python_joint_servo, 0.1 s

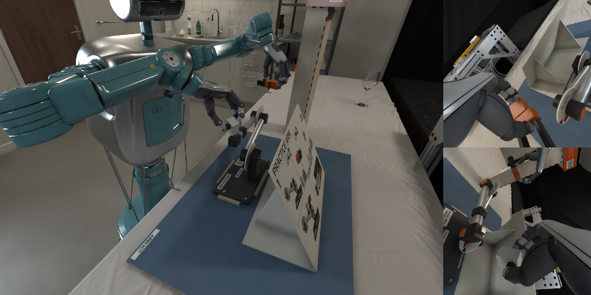R joints 112 46 -83 134 58 -58 25, 492 -60 281, 50 1 -86, 36 91 22, 31, tips 15 22 124, 21 68 125, 4 68 125. L joints 116 77 -72 125 88 -82 36, 468 301 313, 0 0 -100, -97 24 0, 45, tips 16 -18 124, 21 -77 125, 5 -78 125. Torso joints 190. Base. Camera 789 -555 558, -47 71 -53, 83 56 1
right.servo_j([1.953, 0.810, -1.455, 2.331, 1.013, -1.020, 0.429])
right.gripper.move(0.031)
right.move_thumb(0.015, 0.022, 0.124)
right.move_index(0.021, 0.068, 0.125)
right.move_middle(0.004, 0.068, 0.125)
left.servo_j([2.022, 1.344, -1.262, 2.188, 1.542, -1.433, 0.628])
left.gripper.move(0.045)
left.move_thumb(0.016, -0.018, 0.124)
left.move_index(0.021, -0.077, 0.125)
left.move_middle(0.005, -0.078, 0.125)
torso.move(0.190)
base.move(0.000, 0.000, 0.000)

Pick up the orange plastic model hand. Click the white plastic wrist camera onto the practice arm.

right.servo_j([1.965, 0.761, -1.466, 2.335, 1.003, -1.005, 0.349])
right.gripper.move(0.016)
right.move_thumb(0.016, 0.041, 0.119)
right.move_index(0.020, 0.057, 0.122)
right.move_middle(0.004, 0.061, 0.123)
left.servo_j([2.023, 1.344, -1.261, 2.188, 1.542, -1.434, 0.628])
left.gripper.move(0.030)
left.move_thumb(0.019, -0.059, 0.108)
left.move_index(0.020, -0.047, 0.116)
left.move_middle(0.004, -0.062, 0.121)
